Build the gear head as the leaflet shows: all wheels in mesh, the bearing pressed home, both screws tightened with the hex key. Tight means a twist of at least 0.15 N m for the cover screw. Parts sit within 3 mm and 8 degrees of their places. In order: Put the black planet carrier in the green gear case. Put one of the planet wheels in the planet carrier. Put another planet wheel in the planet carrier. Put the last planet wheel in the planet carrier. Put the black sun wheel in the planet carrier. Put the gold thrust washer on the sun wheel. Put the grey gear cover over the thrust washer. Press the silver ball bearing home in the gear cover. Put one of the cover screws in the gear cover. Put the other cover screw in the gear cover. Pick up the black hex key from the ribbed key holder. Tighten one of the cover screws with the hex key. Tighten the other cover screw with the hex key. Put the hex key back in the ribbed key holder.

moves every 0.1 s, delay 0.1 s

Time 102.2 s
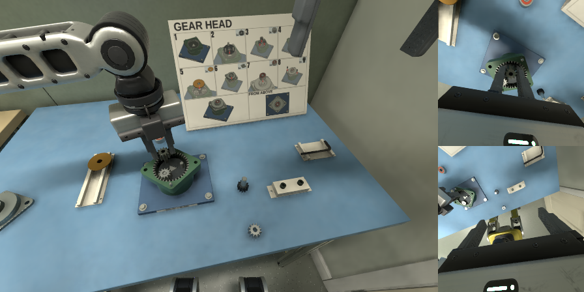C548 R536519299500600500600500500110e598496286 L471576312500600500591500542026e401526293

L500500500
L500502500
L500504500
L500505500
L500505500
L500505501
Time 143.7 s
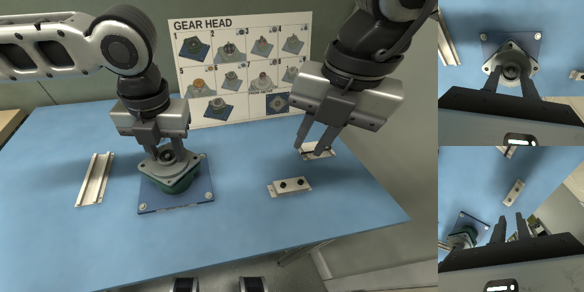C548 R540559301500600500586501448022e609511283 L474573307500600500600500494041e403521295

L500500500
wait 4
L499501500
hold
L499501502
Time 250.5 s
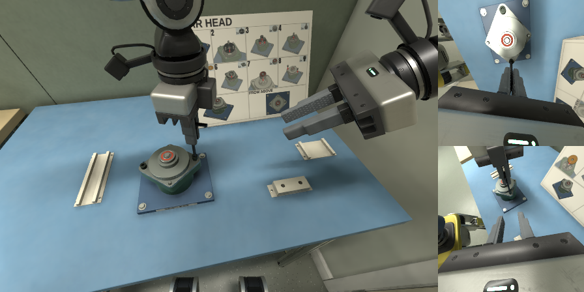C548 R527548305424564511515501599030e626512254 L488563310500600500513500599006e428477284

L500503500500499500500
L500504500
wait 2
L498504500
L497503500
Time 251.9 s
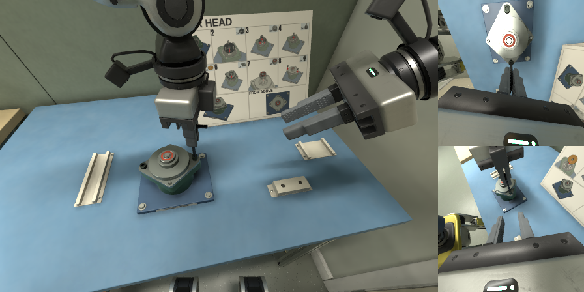C548 R527548305424564511515501599030e626512254 L488565310500600500512500599006e428478285

L500499499500545500500
L500499499499552499500e488515510
L501499499499553499500e490514509
L501500499500553500500e491515508
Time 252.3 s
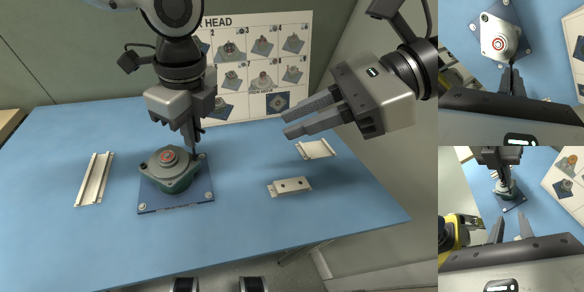C548 R527548305424564511515501599030e626512254 L488565310500600500577500564006e424484289

L500500499500553499500e491516508
L500500499499553499500e491516508
L500500499499553500500e493515508
L500500499500553500500e494515507
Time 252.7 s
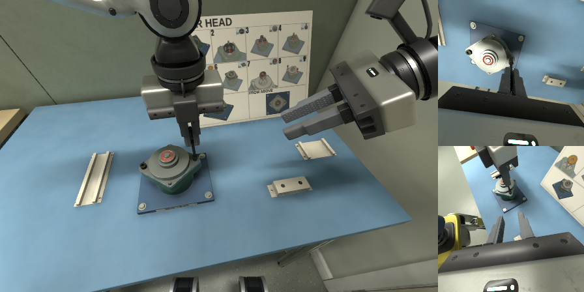C548 R527548305424564511515501599030e626512254 L488564309500600500600500498006e420491292

L499500499499553499500e493514506
L499501500499553499500e494514506
L500501500499554500500e496513506
L500501499500554500500e498513505
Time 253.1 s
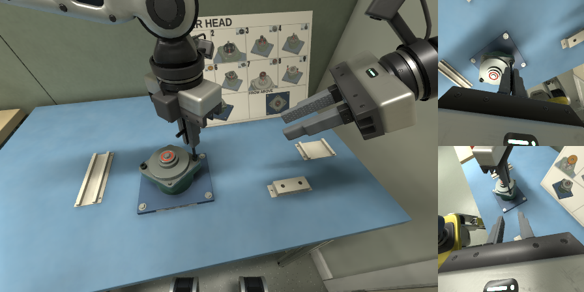C548 R527548305424564511515501599030e626512254 L487565310500600500567500426006e418497295

L500501499500553500500e497512504
L500501499500553500500e498512505
L500500500499553500500e499512505
L501500500499553500500e499511504
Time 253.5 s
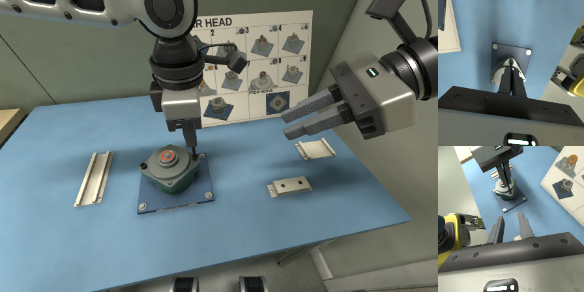C548 R527548305424564511515501599030e626513254 L487565310500600501491501400006e417502297

L501500500499553500500e499511504
L501500500500553500500e499510504
L501500499500553500500e499510503
L501500499500554500500e499510503
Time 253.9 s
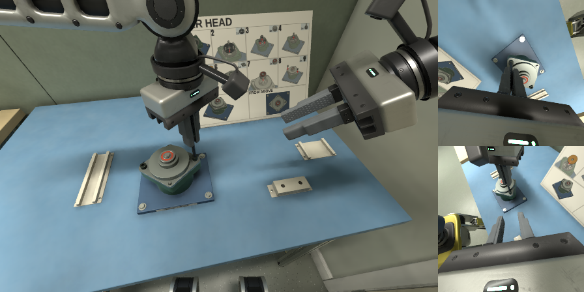C548 R527548305424564511515501599030e626513254 L487565311500600500422500438006e417506298

L501500499499554500500e499510503
L501500499499553500500e499509503
L501500499499553500500e499509502
L501500499499553500500e499508502
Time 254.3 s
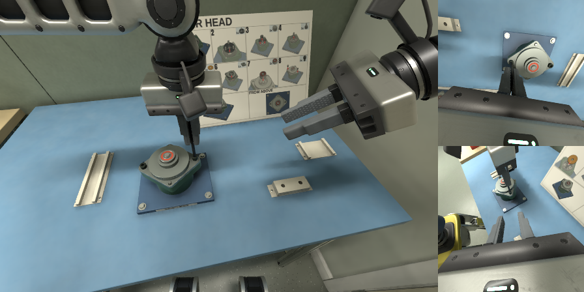C548 R527548305424564511515501599030e626513254 L488565311500600501401500515006e417510299

L500500499499550500500e499508502
L500500499500531499500
hold
L500500499499501500500
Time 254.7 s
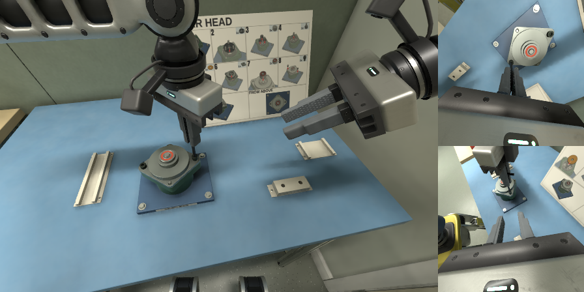C548 R527548305424564511515501599030e626512254 L488564311501600501425500567006e416512300

hold
hold
L500497499500498500500
L499493499500493500500
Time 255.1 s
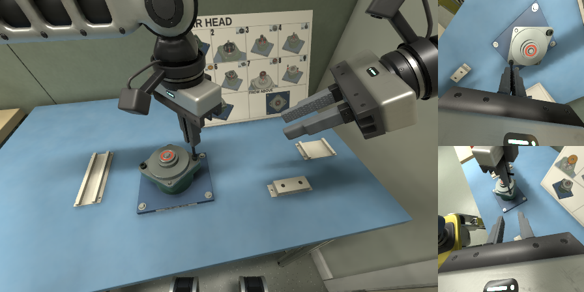C548 R527548305424564511515501599030e626512254 L488564311500600500425500566006e416512300

L499494500499475500500
L499498501499456500500e500491498
L499500501500449500500e500489497
L499500499500448500500e500490497
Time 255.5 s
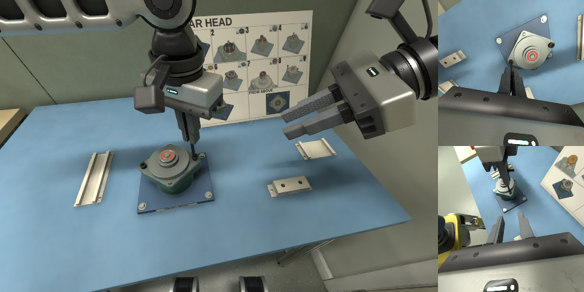C548 R527548305424564511515501599030e626512254 L487563311500600500403500525006e416509299

L499500499500447500500e500491497
L499499500500447500500e501491497
L500500500500447500500e501491497
L500500500500447500500e502490496
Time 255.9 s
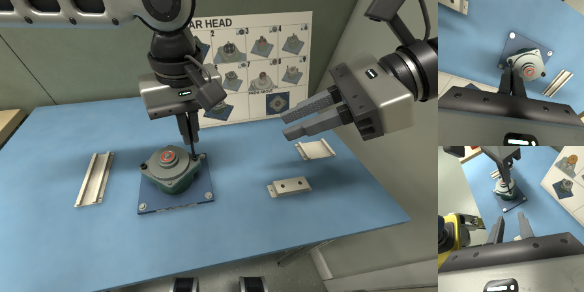C548 R527549305424564511515501599030e626513254 L487563310500600500415500447006e416505298

L500500500500448500500e502489496
L500500499500448500500e502490496
L500500499500447500500e502489496
L500500499499447500500e503489496
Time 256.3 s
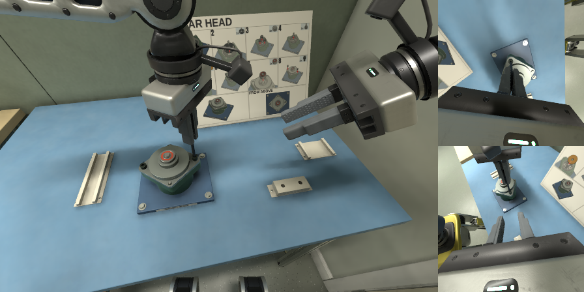C548 R527548305424564511515501599030e626512254 L487563310500600501490501401006e417500296

L501500499499447500500e503489496
L501500500500447500500e503489496
L501500500500447500500e504488495
L501500499500448500500e504487494
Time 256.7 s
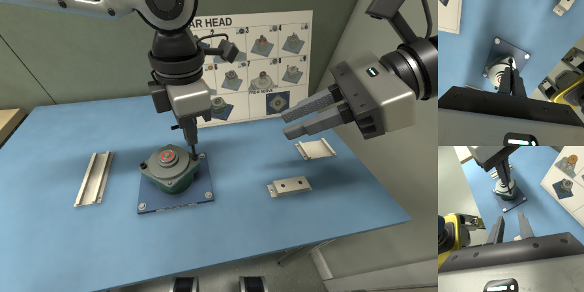C548 R527548305424564511515501599030e626512254 L487563309500600500558500418006e418495294

L501500499500448500500e504487494
L500500500500447500500e505487494
L500500500500447500500e506487493
L501500500500447500500e506486493
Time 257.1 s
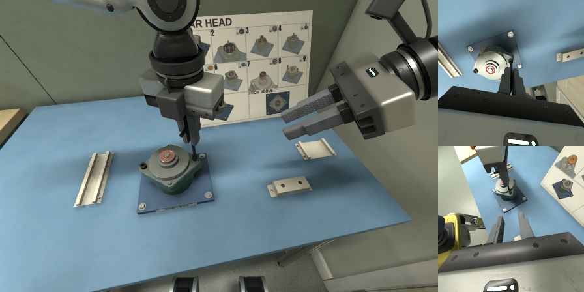C548 R527548305424564511515501599030e626512254 L488563309500600500599500485006e421489291

L501499500500447500500e507486493
L501499500500447500500e508485492
L501500501500447500500e509485491
L501500501500448500500e510485490
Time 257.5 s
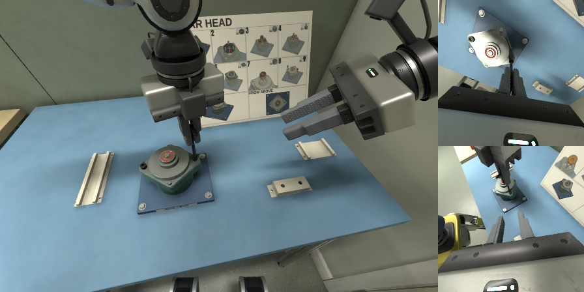C548 R527548305424564511515501599030e626512254 L488563309500600500578500562006e424482287

L500500501500448500500e511485489
L500500501500451500500e511485490
L500501500500470500500e507491494
L500503500500490500500e503498499
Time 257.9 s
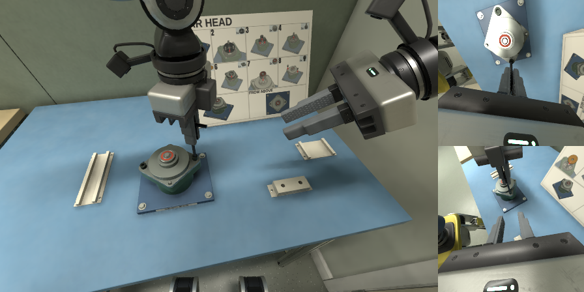C548 R527548305424564511515501599030e626512254 L489563310500600500514500599006e429477284

L499504500e500501501
L499504500e500501501
Le500501501
hold
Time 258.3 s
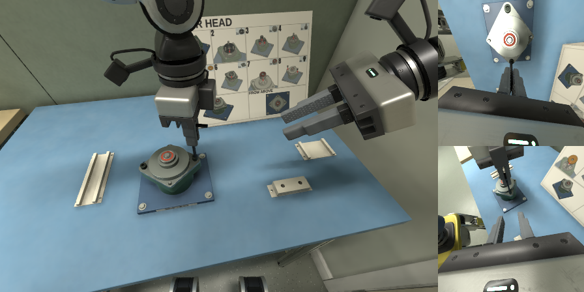C548 R527548305424564511515501599030e626512254 L488564310500600500512500599006e429477284

hold
L498503501
L497503502
L497503502
hold
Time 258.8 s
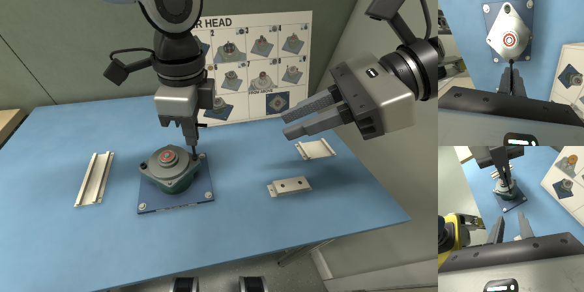C548 R527548305424564511515501599030e626512254 L488564310501600499512501599006e428477284

L499501500501500501500
L500501499
L500501499
hold
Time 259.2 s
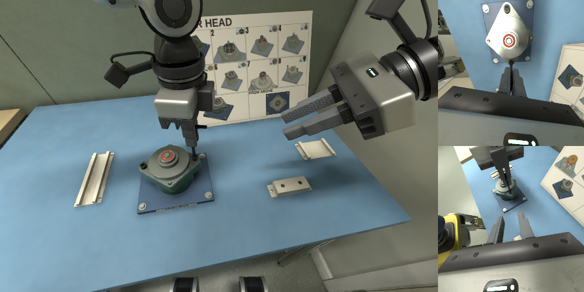C548 R527548305424564511515501599030e626512254 L488565310500600500512500599006e429477284

hold
L500500499500523500500
L500500499500546500500
L499501499499552500500e489516511
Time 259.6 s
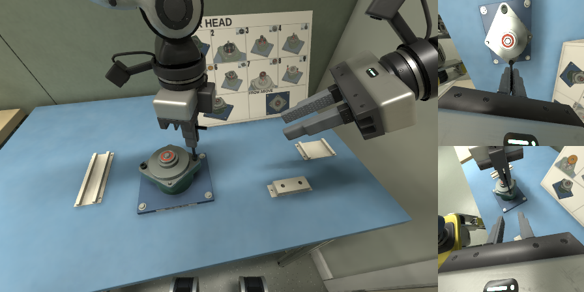C548 R527548305424564511515501599030e626512254 L488565310500600501545499589006e426480286

L500501499499552500500e491515510
L500501499500553500500e491516510
L500501499499553500500e492517509
L500501500499553500500e493516509
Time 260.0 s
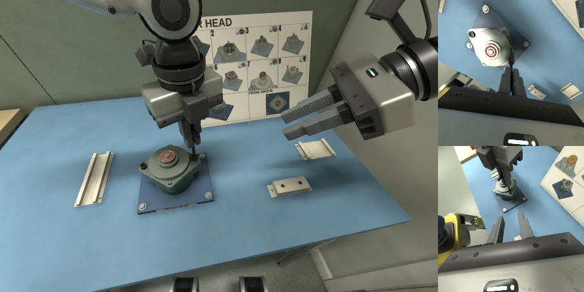C548 R527548305424564511515501599030e626513254 L488565309500600501592500538006e422487290

L500501500499553500500e493515508
L499501499500553500500e493515507
L499501499500553500500e493515506
L499500500499554500500e495514506
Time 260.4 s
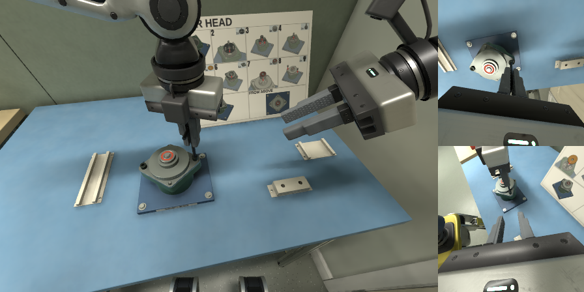C548 R527548305424564511515501599030e626512254 L487565309500600501591500459006e419493293

L499500500499554500500e496513506
L499501499500553500500e496512505
L500501499500553500500e497512505
L500501500499553501500e499512505
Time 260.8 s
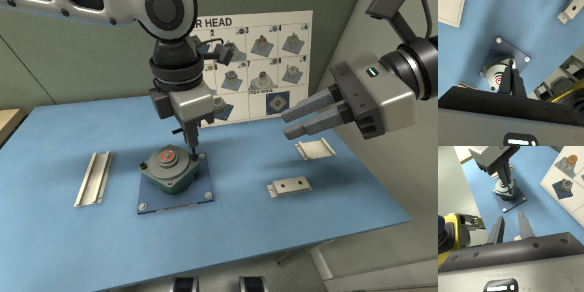C548 R527548305424564511515501599030e626512254 L487565310501600501522501402006e417499295

L500501500499553501500e499512505
L499501500500553500500e498511504
L499500501500553500500e498510504
L500500501499553501500e499510504
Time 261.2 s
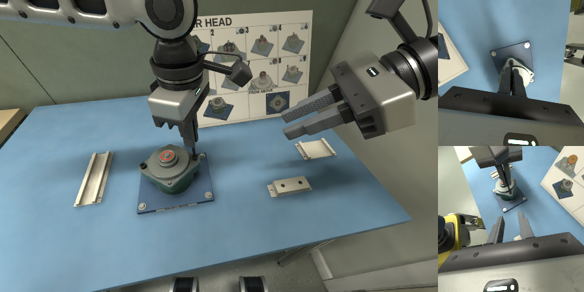C548 R527548305424564511515501599030e626512254 L487565310501600501444501417006e416504297

L500500500500553501500e500510504
L500500500500553500500e499509503
L500500500500553500500e500509503
L500500500500553500500e500509503
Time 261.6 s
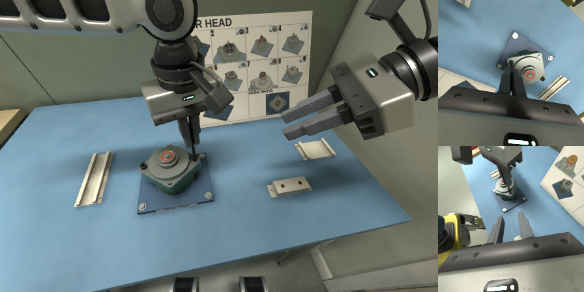C548 R527548305424564511515501599030e626512254 L487565311500600500401500484006e416508299

L500501500500554500500e500508502
L500501499500554500500e501508502
L500501499500549501500e501508502
L500500499500530501500
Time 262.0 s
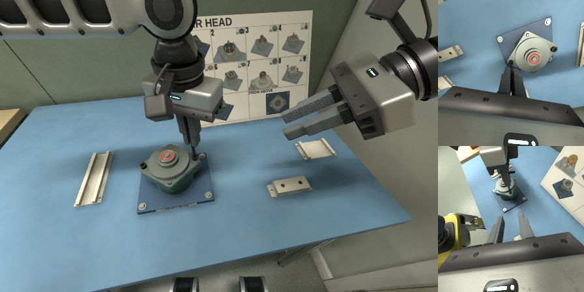C548 R527548305424564511515501599030e626512254 L488565311500600500420500560006e416511300

L500500499500510500500
hold
L499500499499500500500
hold
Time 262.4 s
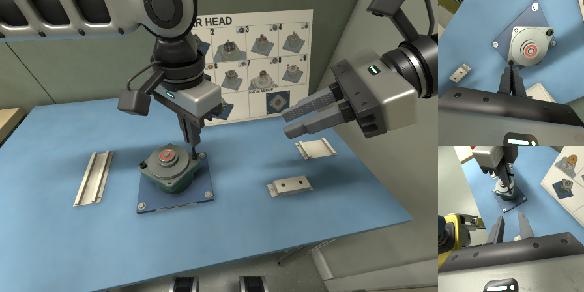C548 R527548305424564511515501599030e626512254 L488565311501600501426500567006e416511300

hold
L500497499499498501500
L500494499499493501500
L500494499500475500500
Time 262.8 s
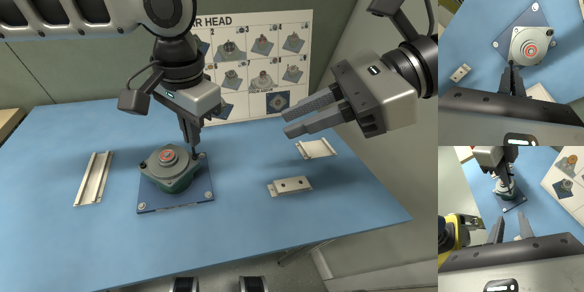C548 R527548305424564511515501599030e626512254 L488563311500600500423500564006e416511300

L499497499500456500500e500490498
L499499500500448500500e500489497
L500500501500447500500e500491497
L500500501500448500500e501491497
